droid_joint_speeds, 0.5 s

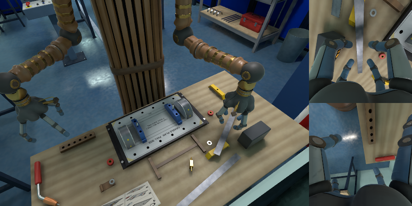R joints -20 -26 52 116 21 -99 15, 300 -520 151, 0 0 -100, 76 -64 0, 149, tips 0 -84 179, 144 0 159, 0 85 179, -146 0 158. L joints 1 -6 19 103 6 -95 69, 481 381 100, 6 -5 -100, -3 -100 5, 73, tips 0 46 179, 46 0 179, 0 -46 179, -46 0 179. Torso joints 693. Base. Camera 885 -69 813, -65 11 -75, 23 97 -6

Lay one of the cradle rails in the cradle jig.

[0.00, 0.00, 0.00, 0.00, 0.00, 0.00, 0.00, 0.23, 0.000, 0.000, 0.000, 0.000, 0.000, 0.000, 0.000, 0.000, 0.000, 0.000, 0.000, 0.000, 0.03, -0.01, 0.03, -0.02, 0.03, 0.03, -0.05, 0.63, 0.000, 0.000, 0.000, 0.000, 0.000, 0.000, 0.000, 0.000, 0.000, 0.000, 0.000, 0.000, 0.000, 0.000, 0.000, 0.000]
